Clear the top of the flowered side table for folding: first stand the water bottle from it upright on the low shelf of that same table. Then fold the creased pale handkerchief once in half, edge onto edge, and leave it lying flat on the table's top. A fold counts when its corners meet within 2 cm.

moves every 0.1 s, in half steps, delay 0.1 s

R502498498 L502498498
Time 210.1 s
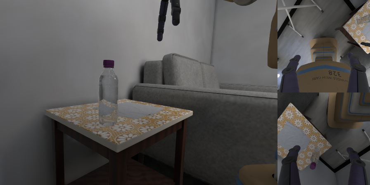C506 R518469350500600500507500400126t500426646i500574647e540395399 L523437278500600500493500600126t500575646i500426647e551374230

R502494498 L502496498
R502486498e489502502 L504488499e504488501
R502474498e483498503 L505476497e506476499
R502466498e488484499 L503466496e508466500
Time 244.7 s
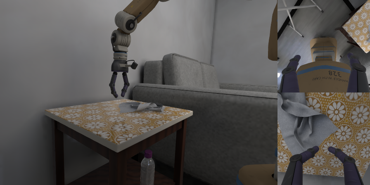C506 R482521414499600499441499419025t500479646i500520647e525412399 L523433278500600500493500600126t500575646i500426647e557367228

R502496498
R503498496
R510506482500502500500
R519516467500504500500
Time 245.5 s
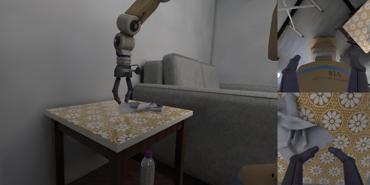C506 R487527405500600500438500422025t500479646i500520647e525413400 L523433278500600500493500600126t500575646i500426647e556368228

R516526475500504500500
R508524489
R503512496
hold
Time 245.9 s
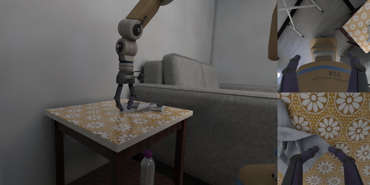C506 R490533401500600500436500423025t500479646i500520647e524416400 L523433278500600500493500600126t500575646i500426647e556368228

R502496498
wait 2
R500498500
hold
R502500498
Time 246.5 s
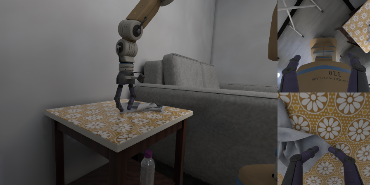C506 R490533401500600500436500423025t500479646i500520647e524417400 L523433278500600500493500600126t500575646i500426647e556368228

R502500498
R502500498
hold
Ri500501500
Rt500501500
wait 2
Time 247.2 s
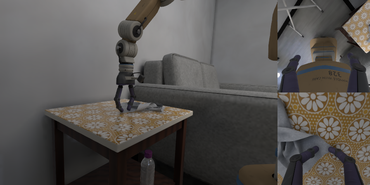C506 R490534401500600500436500423025t500479646i500520646e524417400 L523433278500600500493500600126t500575646i500426647e556368228

R502500500t500506500i500496500
R504500501
R505500503t500505500i500495500
R505498503t500505500i500496500
R505498503t500505500i500496500
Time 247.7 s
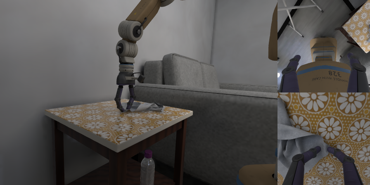C506 R490534401500600500436500423014t500486646i500516646e524417400 L523433278500600500493500600126t500575646i500426647e556368228

R505500503i500496500
R507500504i500496500
R507498504t500504498i500495498
R505498505t500511495i500483493
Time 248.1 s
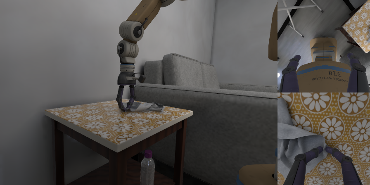C506 R491534402500600500436500423004t500491645i500511646e525417401 L523433278500600500493500600126t500575646i500426647e556368228

R505498505t500517492i500476487
Rt500514494i500480490
Rt500512495i500482492
R502498498t500510495i500484493
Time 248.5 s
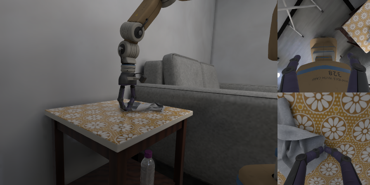C506 R492534403500600500436500423000t500493645i500509645e525417401 L523433278500600500493500600126t500575646i500426647e556368228

Rt500509496i500486494
Rt500507497i500489495
Rt500506498i500490496
R502490500t500504499i500493498
R499480506502498502500t500503499i500495498
R495468513503494505500i500495498
R493454523505488507500t500502499i500497499
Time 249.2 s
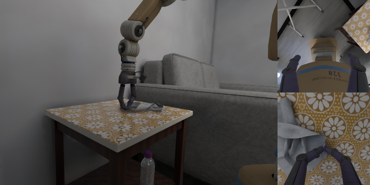C506 R491531405498600501437500422000t500493645i500509646e527415402 L523433278501600500493500600126t500575646i500426647e556368228

R491452535508482510500t500501500i500498500
R486456546511476515500i500499500
R483464554512474519500
R482470556512472521500t500501500
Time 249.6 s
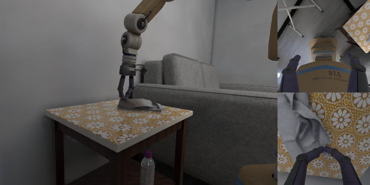C506 R488523412489599506449500414000t500493646i500510646e531410404 L523433278501600500493500600126t500575646i500426647e556368228

R485472552510472519500
R486474546511476517500
R489480534509482514500
R497490516
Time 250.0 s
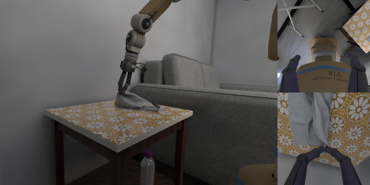C506 R484518423475596510465501406000t500493646i500510646e539408409 L523433278501600500493500600126t500575646i500426647e556368228

hold
hold
Ri500499500
hold
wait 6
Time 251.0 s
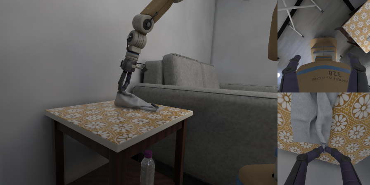C506 R484518424473596510467501406000t500493646i500510647e540408410 L523433278500600500493500600126t500575646i500426647e556368228

hold
hold
Ri500499500
hold
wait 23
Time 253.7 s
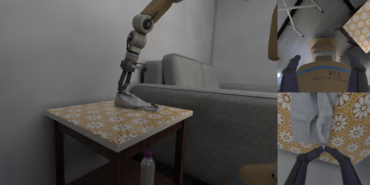C506 R484518424473596510467501406000t500493646i500510647e540408410 L523433278500600500493500600126t500575646i500426647e556368228

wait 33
R508500530500494508500
R514506562501486516500e539528531
R521512586499480522500e555540538
R522518592499478524500e555556538
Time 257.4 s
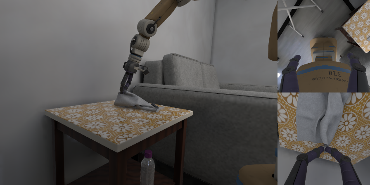C506 R486519435464593507475498403000t500493646i500510647e548412415 L523433278500600500493500600126t500575646i500426647e556368228

R519528584492478521500e542576533
R515534566487478516500e520586523
R513530548486484509500
R510522531487488503500
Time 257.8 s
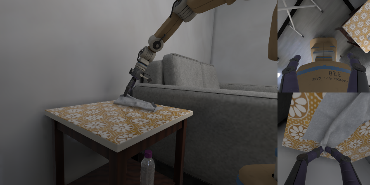C506 R488527449454589493491488401000t500493646i500510647e553428419 L523433278500600500493500600126t500575646i500426647e556368228

R507510514491494502500
hold
hold
R503494496
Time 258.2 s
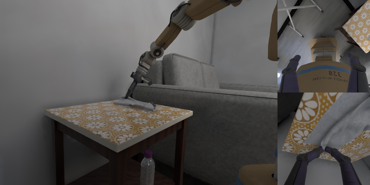C506 R489529452454588488494484402000t500493646i500510647e552433419 L523433278500600500493500600126t500575646i500426647e556368228

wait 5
Rt500499500i500500499
Rt500494501i500504500
Rt500488500i500508500
Rt500488500i500510500
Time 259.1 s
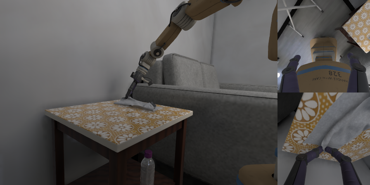C506 R489529452454588489493484402009t500487646i500513647e552433419 L523433278500600500493500600126t500575646i500426647e556368228

hold
Rt500496500
hold
hold
R501486496504502501500
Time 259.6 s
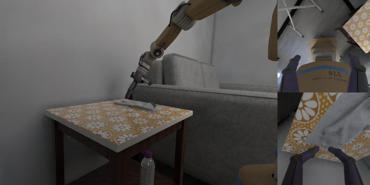C506 R489529452454588489493484402025t500479646i500520646e552433419 L523433278500600500493500600126t500575646i500426647e556368228

R501474496508504500500
R502462490513508497500
R504454482514516493500
R507450477513522488500
